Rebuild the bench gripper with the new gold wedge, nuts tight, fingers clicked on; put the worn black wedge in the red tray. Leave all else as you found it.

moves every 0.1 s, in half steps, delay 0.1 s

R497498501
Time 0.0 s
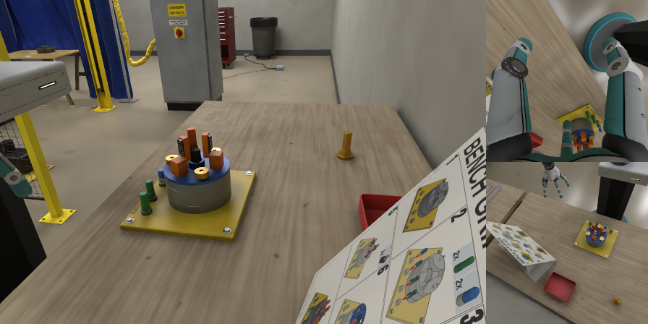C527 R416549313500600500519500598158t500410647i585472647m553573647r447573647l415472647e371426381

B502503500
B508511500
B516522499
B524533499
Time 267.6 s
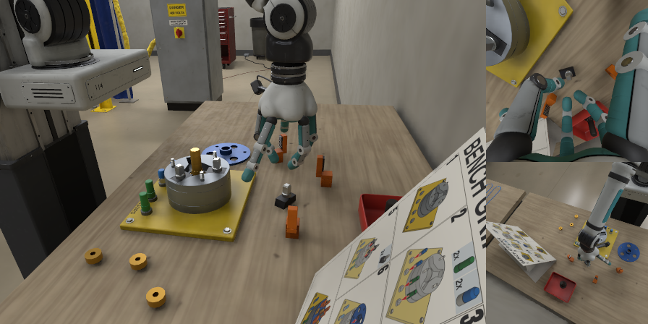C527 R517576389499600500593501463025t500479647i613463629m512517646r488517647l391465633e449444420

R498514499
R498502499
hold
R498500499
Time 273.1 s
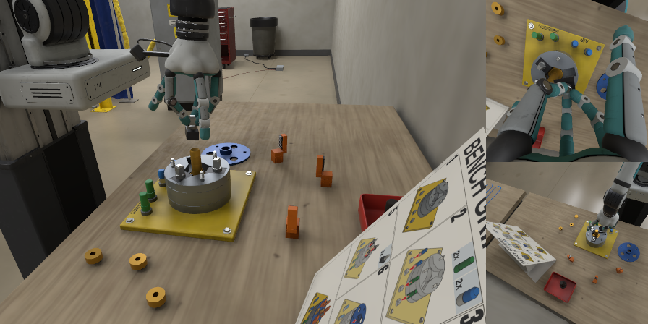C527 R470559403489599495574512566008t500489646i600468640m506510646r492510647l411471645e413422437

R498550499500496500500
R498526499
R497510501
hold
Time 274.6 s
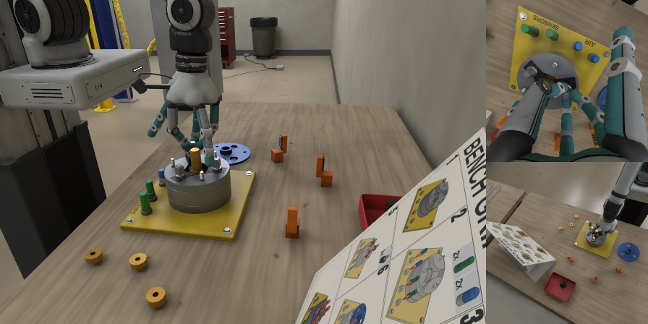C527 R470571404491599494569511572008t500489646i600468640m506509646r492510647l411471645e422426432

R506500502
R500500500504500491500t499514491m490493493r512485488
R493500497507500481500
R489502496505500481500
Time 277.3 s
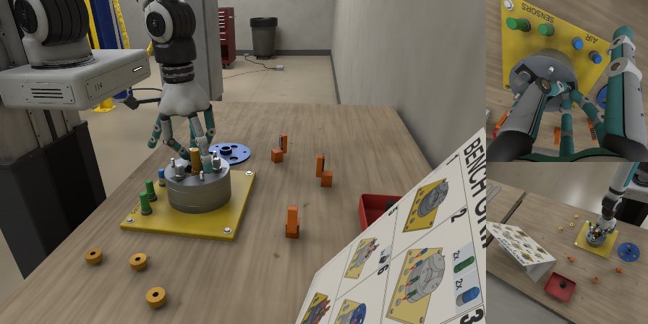C527 R469575404504600498570498572013t500486646i599468640m507512646r490512646l411471645e420425431

Rt500495500i509497493m503503501r498503500l483495489
Rt500499500i508497493l486496490
hold
Ri504499496l494498495
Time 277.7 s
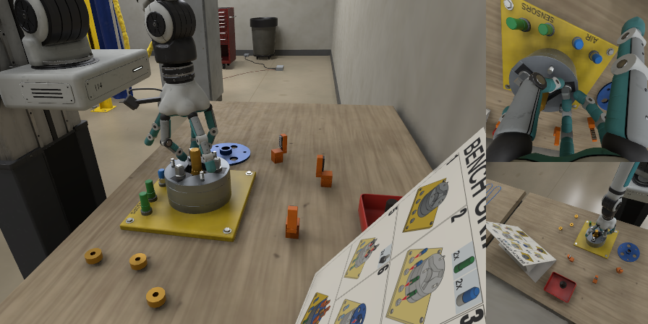C527 R469575404504600498570498572025t500479646i609465633m511516647r488516646l393465633e420425431

hold
Rl497499498
R498498499t500498500m502502500r499502500
R498488499t500494500m504505500r497505500
R498478499t500491500m505507500r495507500
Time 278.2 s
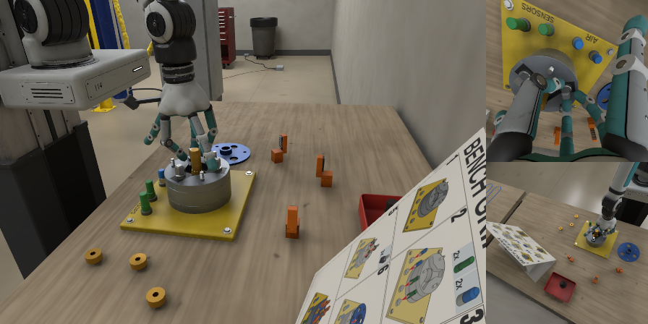C527 R469575404504600498570498572025t500479646i609465633m512517647r488517646l387463629e420425431

R498466499m505506500r496506500
R500456504m503504500
R508450524500496500500
R516452549499492502500r499501500
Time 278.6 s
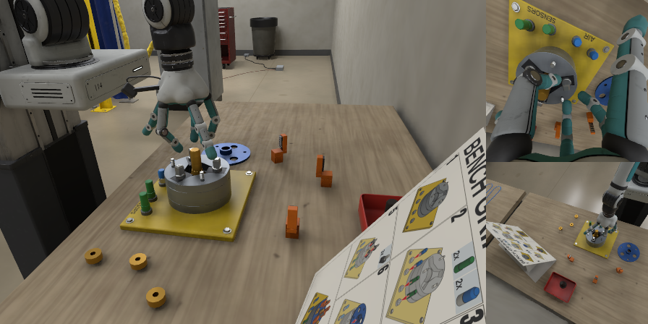C527 R469568404504600498570498572041t500471646i609465633m517523647r483523646l387464629e414423434

R524470571501490503500
R529490586501488503500
R533500594501486503500
R532504596502486501500
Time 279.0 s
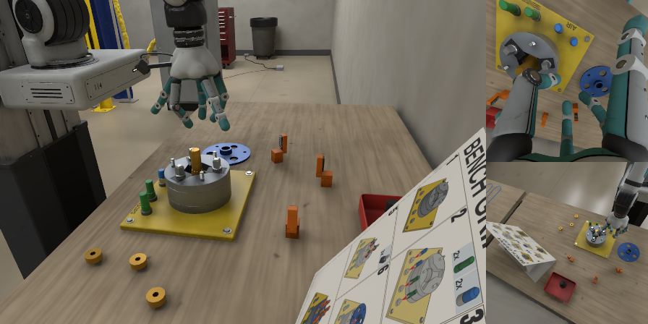C527 R474561419502600498564500577043t500471646i609465633m518524647r482524646l387464629e409421440

R530518590504486501500
R528534583504486501500
R523558569504486501500
R517576551504488501500
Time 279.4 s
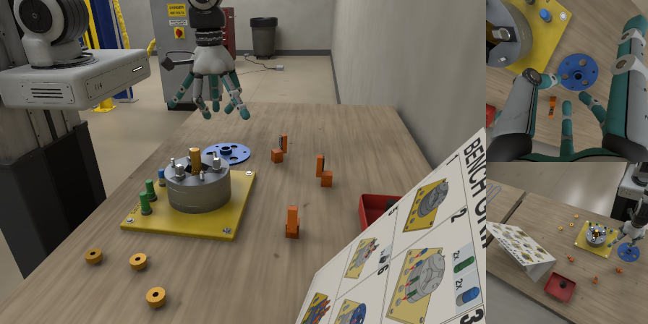C527 R481565440501600498555501583043t500471646i609465633m518524647r482524646l387464629e417423444

R511576528502488501500
R502566511502490501500
R499540504503494499500
R498516499
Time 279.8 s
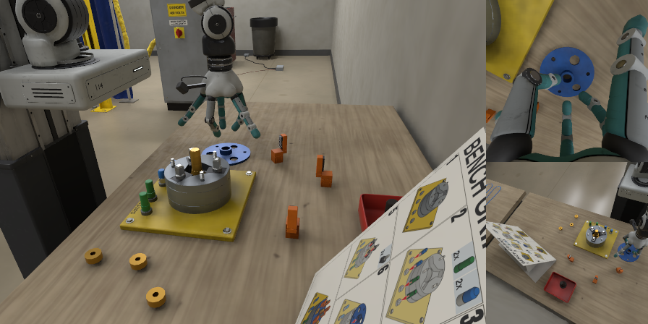C527 R484581447499600499548501588043t500471646i609465633m518524647r482524646l387464629e434430446

R496504499
hold
R499500497
R499500497
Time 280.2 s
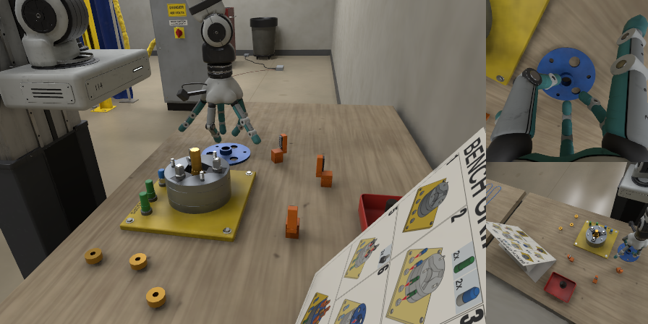C527 R484584448500600500547500588043t500471646i609465633m518524647r482524646l387464629e436431446

hold
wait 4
R497498497
hold
hold
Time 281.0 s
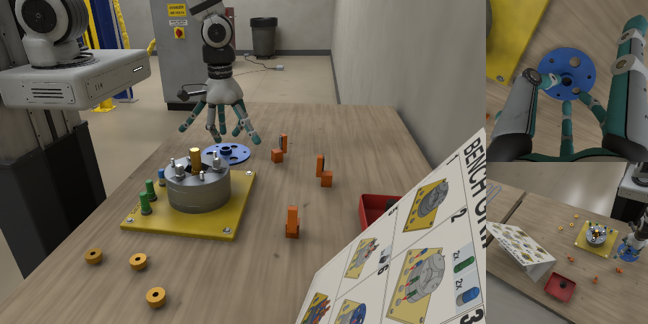C527 R484584447500600500547500588043t500471646i609465633m518524647r482524646l387464629e436431446

hold
R499520497500502500500
R499540497
R499540497
R497530497
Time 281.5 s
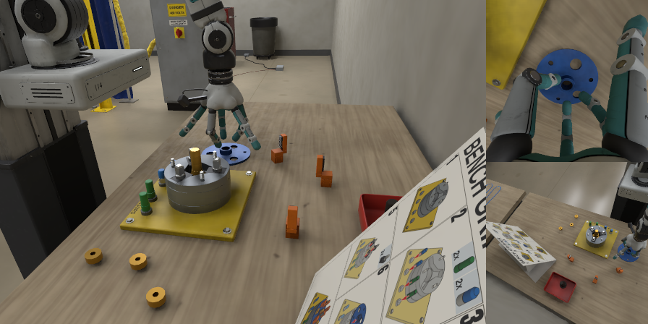C527 R484589447500600500547500588043t500471646i609465633m518524647r482524646l387464629e441433446

R497520497
R496510499
R498502499
R498500499
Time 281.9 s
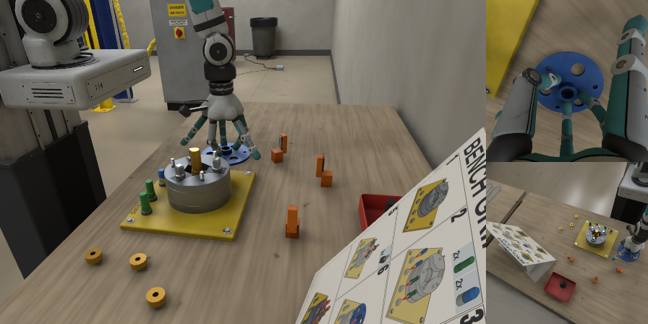C527 R484594447500600500547500588043t500471646i609465633m518524647r482524646l387464629e446436446

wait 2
Rt500501500i504498496m499499500r501499500
Rt500504500m497496500r503496500
hold
Rt500504500m497496500r503496500
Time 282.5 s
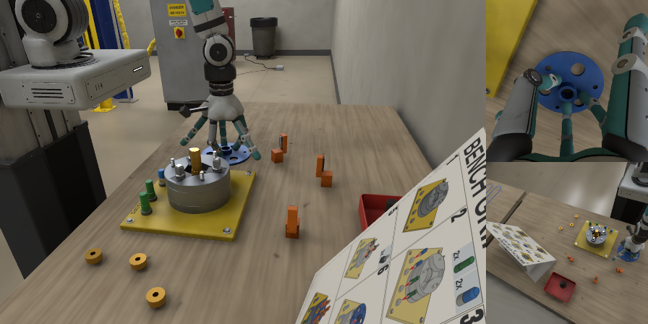C527 R484594447500600500547500588037t500474646i610464632m516521647r484522647l387464629e446437446

Rt500504500m497496500r503496500
Rt500504500m497496500r503496500
Rt500504501m499499500r500500499
Rt500502500r500501499
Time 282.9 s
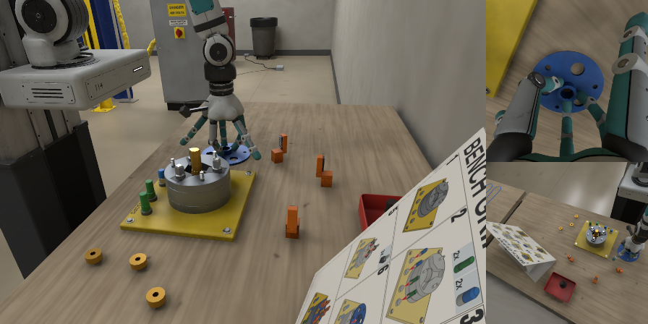C527 R484594447500600500547500588030t500477647i610464632m514519647r486519647l387464629e446437446

Rt500508496i501500499m494492496r506492496l501500501
Rt500517489i499501501m489485490r512485491l504501504
Rt500523485i496502504m485480486r515480487l507502506
Ri494502505l507502506
Ri494502504r514482488l506502505
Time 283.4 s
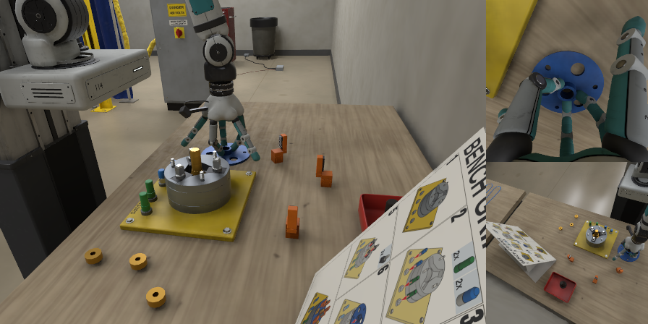C527 R484594447500600500547500588027t500479646i607466635m513517646r487518646l392465634e446437446

R498496499i495501504l506502505
R498494499i496501503l506502505
R499492497i494502504
R499488497i497501502
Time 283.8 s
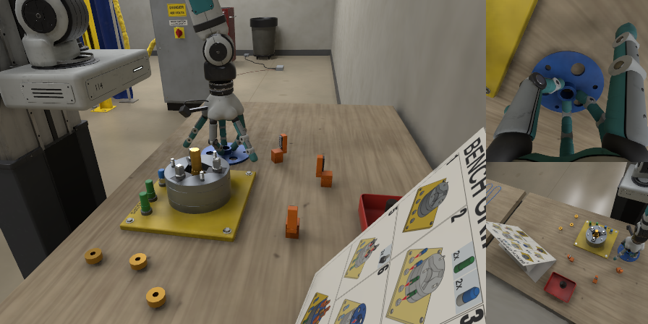C527 R484593447500600500547500588027t500480645i600467640m513517646r487518646l400467640e445436446

R498482499
R498476499i499500500m485482487
R496472499
R496472499i498501501
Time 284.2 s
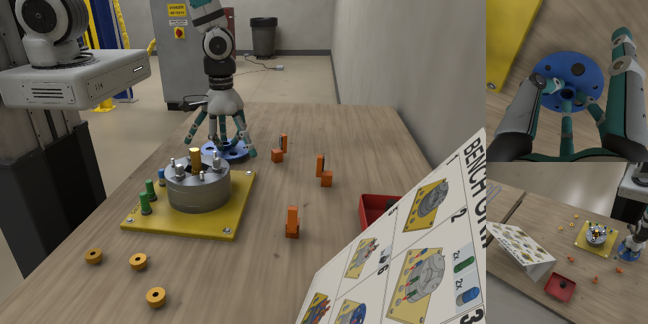C527 R484589447500600500547500588027t500480645i597468642m513517646r487518646l400468640e441434446

R498482499i496501502
R498492499
Ri496501502
Ri496501502r515483488
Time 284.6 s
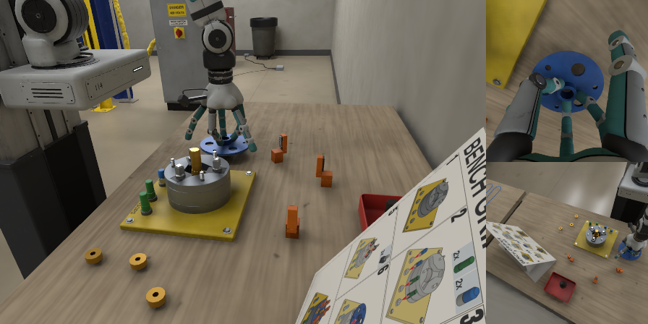C527 R484587447500600500547500588027t500480645i593469643m513517646r487518646l400468640e439432446

R497492497
R498462495500490500500
R495430490501478498500
R491412477501470498500i498501500m485483487
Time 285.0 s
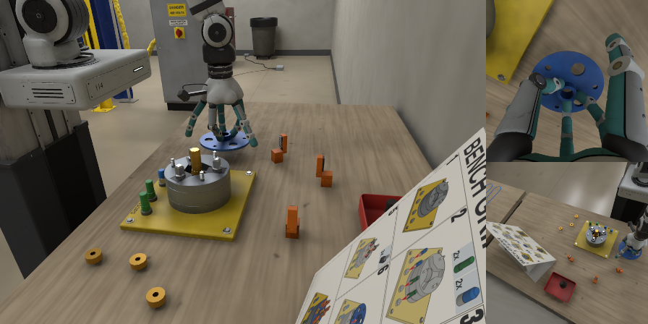C527 R484581447500600500542500591027t500480645i591470645m513517646r487518646l400468640e436431446

R491410462502468501500
R488422442502468501500
R484438423500466500500
R479460409500466500500
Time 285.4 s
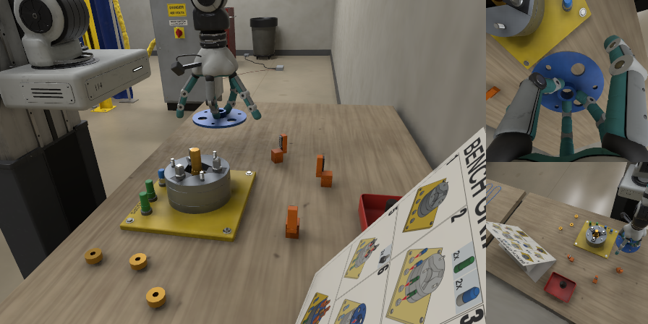C527 R481564437501600501519499598027t500480645i588471645m513517646r487518646l400468640e418423443

R477480402500468500500
R478492400500468500500
R479496398498468499500
R477498397498468499500
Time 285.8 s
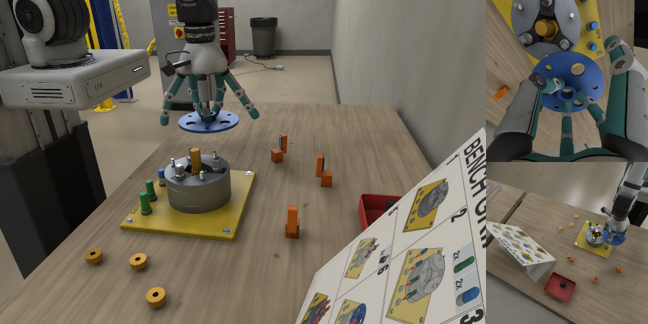C527 R477559415501600502493498600027t500480645i589471645m513517646r487518646l400468640e412422439

R477502402498468499500
R482510423498472499500
R487514444497478501500
R493512467497486501500
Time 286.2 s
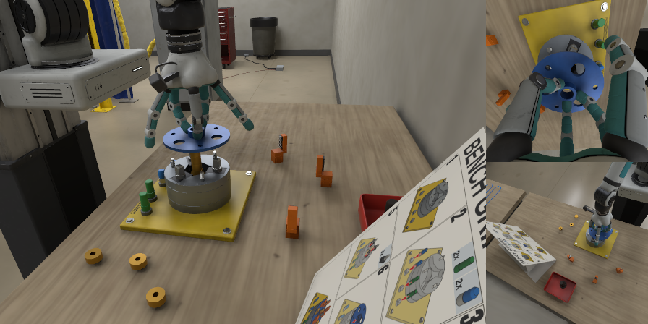C527 R473561395501600502469498595027t500480645i589471645m513517646r487518646l400468640e415424432

R497506486
R498500495
hold
Rm484483486r516483487
hold
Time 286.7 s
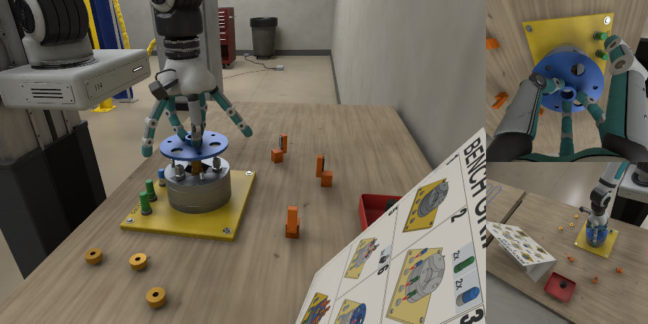C527 R472562393501600501467499594027t500480645i589471645m513517646r487518646l400468640e416424431

hold
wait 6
R497506501503500499500
R497516501
R498524499
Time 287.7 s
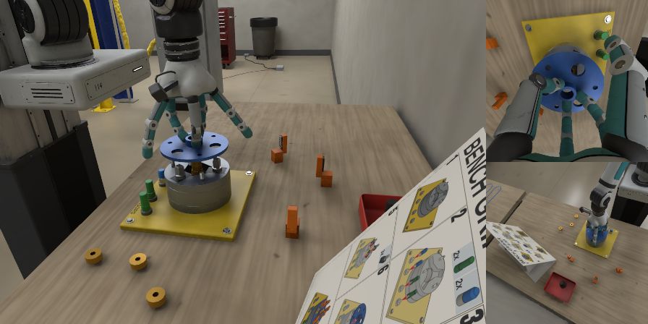C527 R472564393501600502467498594027t500480645i589471645m513517646r487518646l400468640e416424430

R498528499
R498524499
R497516501
R498512499
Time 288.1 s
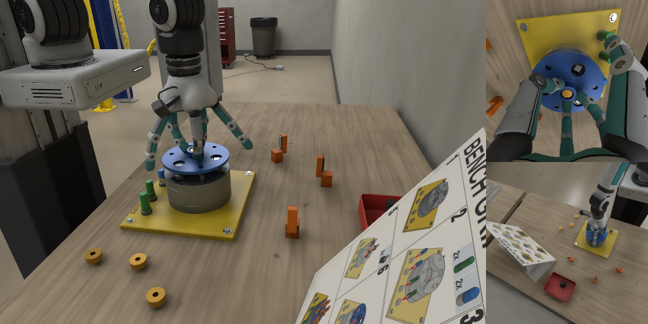C527 R473570393501600503467498594027t500480645i589471645m513517646r487518646l400468640e421426427

R496512500
R498506499501500498500
hold
hold
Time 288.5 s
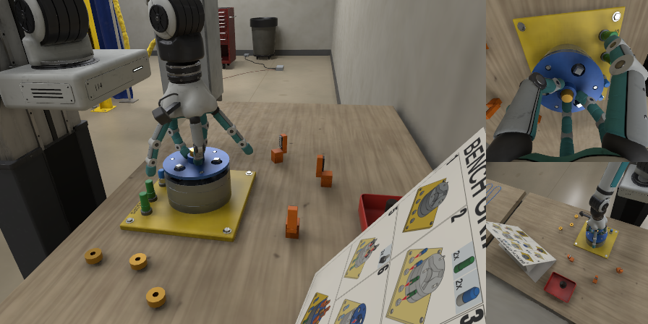C527 R473572393502600503467498594027t500480645i589471645m513517646r487518646l400468640e422427426

hold
R497506501
R497514501
R497514501
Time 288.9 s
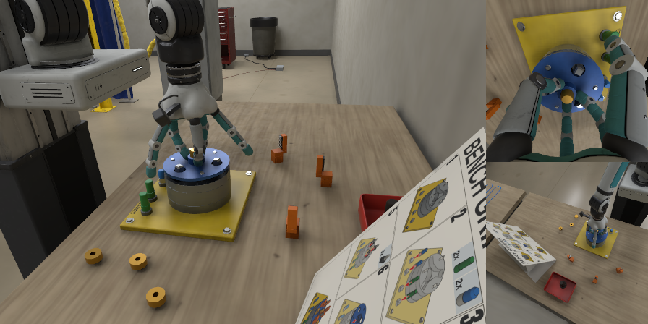C527 R472574393502600503467498594027t500480645i589471645m513517646r487518646l400468640e424428425

R498510499
Rt500521487m484484488r517483487
hold
hold
R498502499t500511494m491491494r509491494
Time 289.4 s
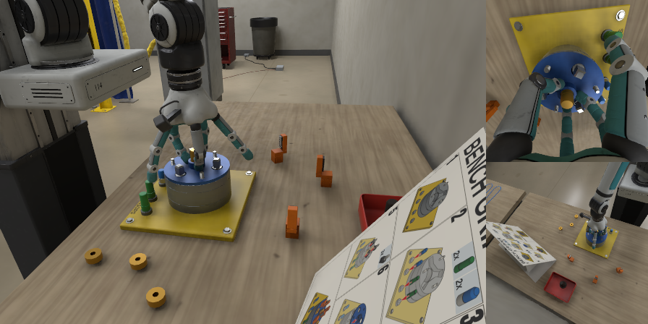C527 R472575393502600503467498594029t500478646i589471645m513518646r486519647l400468640e425428424

Rt500499500m500499500r500499500
Rm500501500r499500500
Rm500501500r500501500
R498502499t500500499m500501500r500501500
Rt500499500i502499499m501502500l499500499
Rt500494500i506498497m504505500r498504499l497499498
Rt500489501i514495492m507509500r495508499l492497494
Rt500484501i514496492m509512500r493510499l491497493
Rt500485502i515495490m508511501r495506501l492497493
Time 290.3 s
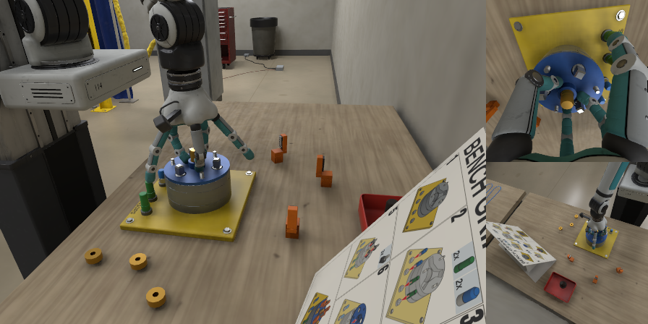C527 R473575393502600503467498594038t500474645i594469642m516522646r484523646l397467638e425428424

Rt500488502i511497492m506508501r498503501l495499496
Rt500495502i509497493m501502501r500500501l495499495
Rt500502500i504499496m498497500r502497499l496499497
Rt500512496i498501502m492490497r507491496l500500499
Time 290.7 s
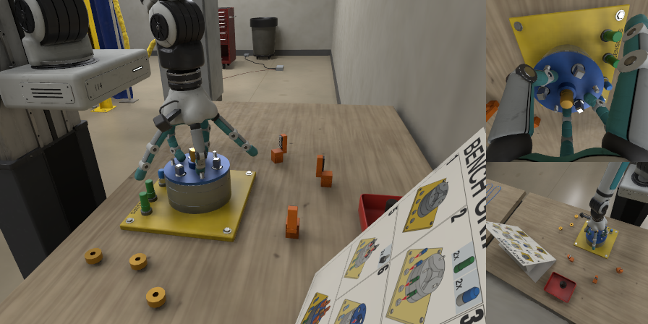C527 R472575393502600503467498594058t500463646i610464631m523532646r479529647l390465632e425428424

Rt500522491i494502505m487483492r512484492l503501502
Rt500521491i494502505m488484492r511485492l506502505
Rt500490504i504499497m504505503r494508503l496498497
Rt500484507i506498495m508511506r491512505
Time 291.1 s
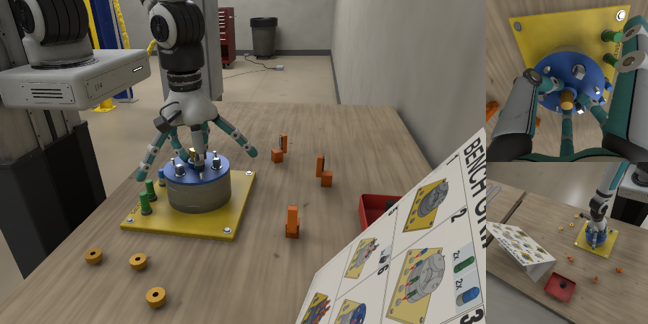C527 R472576393502600503467498594029t500479640i607465634m513519641r487519642l392465633e425428424

Rt500482507m509512506r490513505
Rt500492503m504506502r496505502
Rt500494502m503503501r499500500
Rr501498499
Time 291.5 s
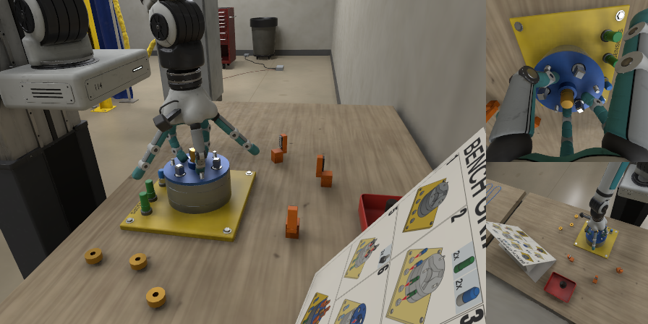C527 R472575393502600502467498594055t500466646i613464629m521529647r478530647l388463630e425428424

hold
Rr501499500
R498488499500500500500
R498464499497500501500m501501500
R497444501t500501500m499499500
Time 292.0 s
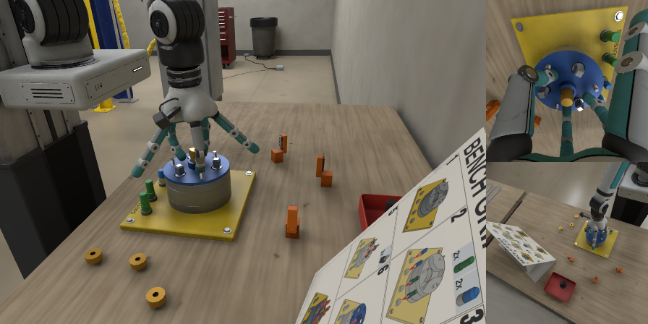C527 R473573393501600502467499594057t500462648i613464629m522530647r479529647l388463630e424428425

R497438501497500503500t500503499
R497454501
R498480499
hold
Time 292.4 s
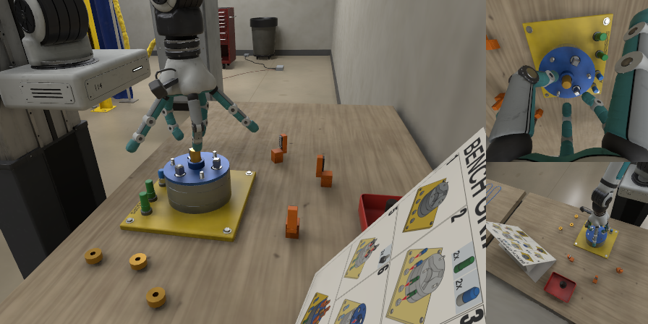C527 R472562394500600500467500594055t500464647i613464629m521529647r479528647l388463630e415424431

hold
hold
Rt500498501i499500501m501502501r499502501l500501500
Rt500485504i493502506m509513504r491513504l506502505
Rt500465504i483505512m520528503r480528504l516505511
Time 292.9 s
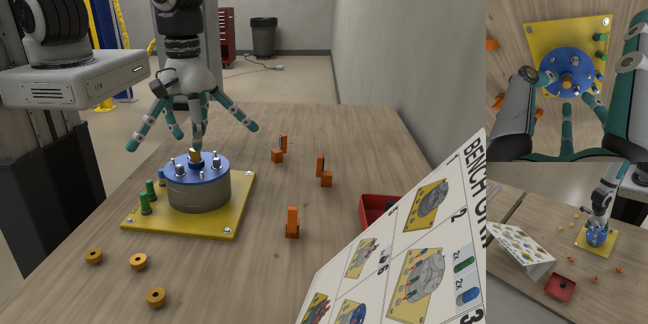C527 R472562393500600500467500594057t500463647i612464630m522530648r478529647l389464631e416424431

Rt500456501i477508515m526535500r475535501l520506513
Rt500461496i480507512m524533496r476533496l518506509
Rt500478495l508503503
Rt500490496r493510496l504501500
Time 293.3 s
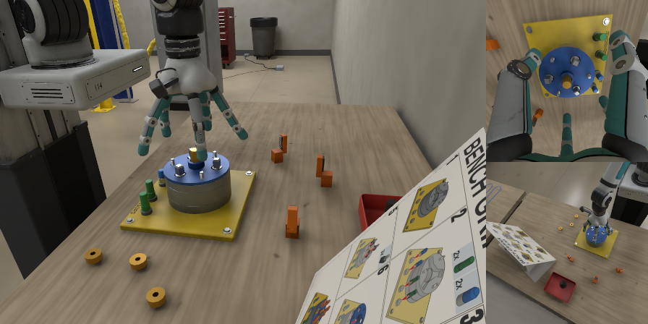C527 R472562393500600500467500594151t500415649i590471645m549567649r451567649l413472648e416424431

Rl500500499
Rt500498500i499500500
Rt500500501
R498492489500504500500t500509501i496501500m498497500r502497500l503501500
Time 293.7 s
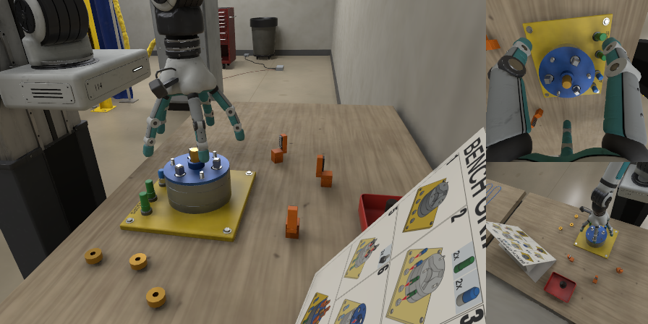C527 R472562393500600500467500594158t500409646i586472647m553573647r447573647l415472647e416424431

R494484470500514500500t500513500i493502500m496494500r504494500l506502500
R492484454500520500500i491503500m494492500r506492500l509503500
R490490447500522500500t500507499i491503499m494492499r506492500l510503500
R492496443500522500500t500505499i490503499m494492499r506492499l510503499
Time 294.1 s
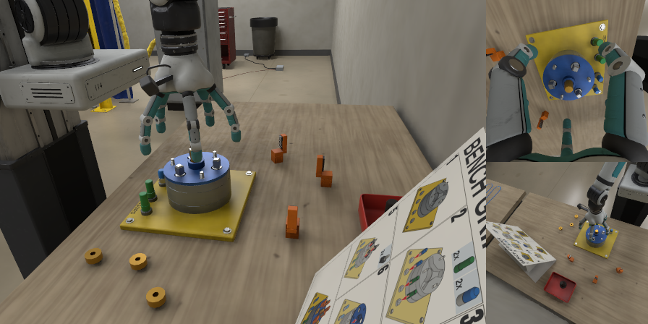C527 R471560386500600500478500598144t500422647i577475647m548565647r453565647l423475647e415424429

R492500443500522500500t500505500i490503500m494492500r506491500l510503500
R490500443500524500500t500505500i490503500m494492500r506491500l510503500
R490500443500522500500t500506500i490503500m493491500r506491500l510504500
R491500445498522499500t500507500i489504500m493491500r507491500l511504500
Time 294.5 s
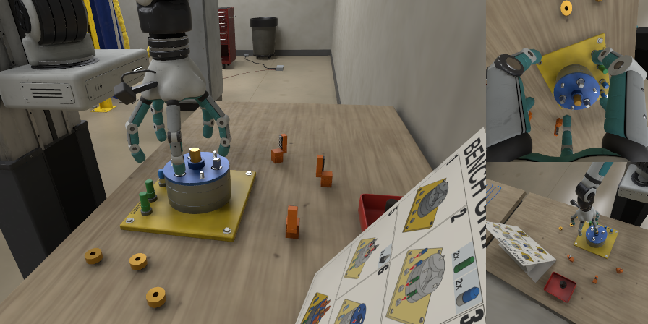C527 R470560375500600501494499600126t500427647i567478647m542557647r459556647l433478647e417426424

R491498445497522501500t500507500i489504500m493491500r507491500l511504500
R492498443499522502500t500508500i489504500m494491500r507491500l511503500
R492498443500522500500t500508500i489503500m493491500r507490500l511503500
R492500443498522499500t500509500i489503500m493491500r507490500l511504500
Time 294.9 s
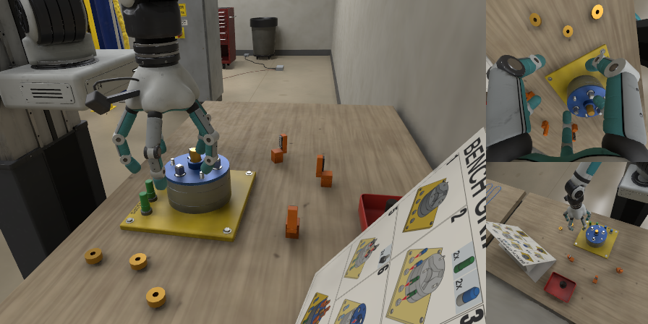C527 R468560362500600501511499599102t500436647i554483647m533546647r467546647l446483647e419428418

R491500445498522499500t500508500i488504500m493490500r507490500l511504500
R490502447500522500500t500509500i488504500m493490500r507490500l511504500
R490508447500522500500t500510500i488504500m493490500r507490500l512504500
R491514445498524499500t500511500i489504500m493490500r507491500l512504500
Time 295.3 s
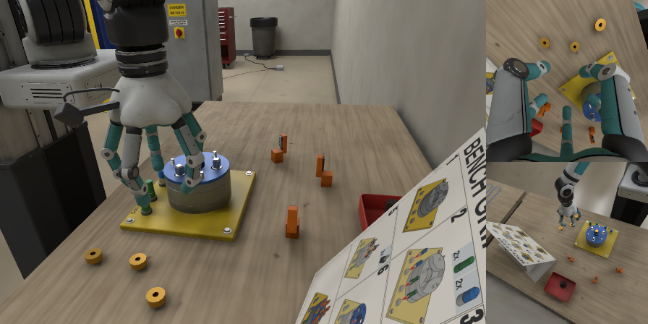C527 R467560348500600501530499595073t500448647i539487647m524534647r476533647l461487647e420432409

R492518448498524499500t500511500i489504500m493490500r507491500l512504500
R492524452500522500500t500511500i494502500m495494500r503496500l506502500
R492532459500522500500t500511500i494502500m496495500r503496500l506502500
R493538463497522501500t500511500i496501500m497496500r502496500
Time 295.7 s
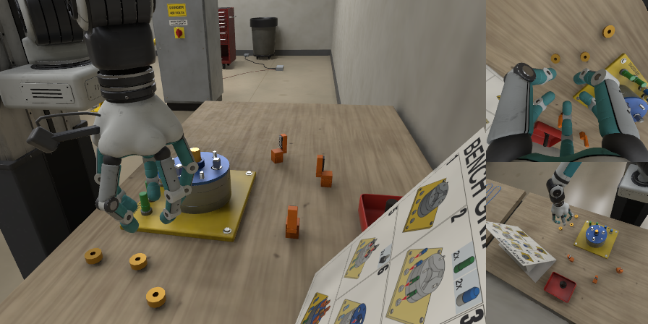C527 R465565338500600501545499590050t500461647i528491647m518524647r483524647l472491647e422436402

R494542470497522501500t500508500i498500500m499498500r501499500l502500500
R496548477498522499500t500508497i486504494m491488494r509488494l514504494
R496552483500522500500t500501500i499500500m500499500r501499500l501500500
R497550490500522500500t500502500m501501500
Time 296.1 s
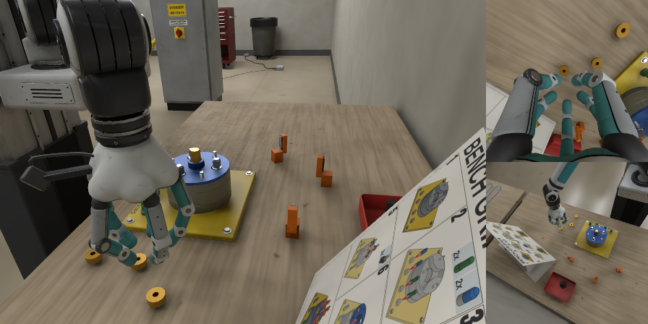C527 R464576330500600500561500579030t500473645i520493645m512517645r487518645l480493645e426445392

R497548497498522499500t500507497i492503496m495493496r505494496l508503496
R498536499498518499500t500500501i503499501m502503501r498502501l497499501
R497518501t500500501i500500499m500501500r500499500l500500499
R497504501i507498503m504506503r496505503l493498503
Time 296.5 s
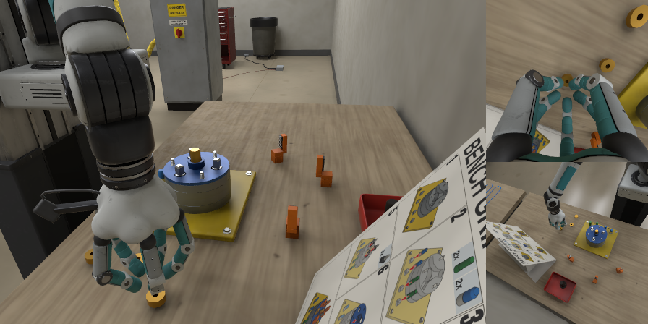C527 R464585329500600500571500570024t500477644i517494644m511515644r489515644l483494644e428449389

R497500501
hold
hold
hold
hold
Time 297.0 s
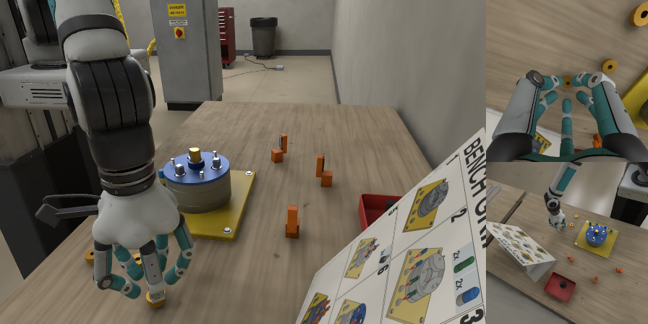C527 R464586328500600500572500570034t500475646i524492647m514520647r485520646l476492647e428450389

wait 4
R499498504
hold
hold
hold
R499516504
R498532506
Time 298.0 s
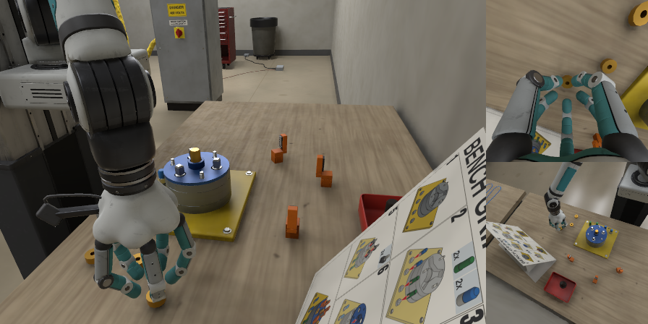C527 R464586329500600500572500570034t500475646i524492647m514520647r485520647l476492647e428449389

R499532504
R499524502
R497516503
R497508501
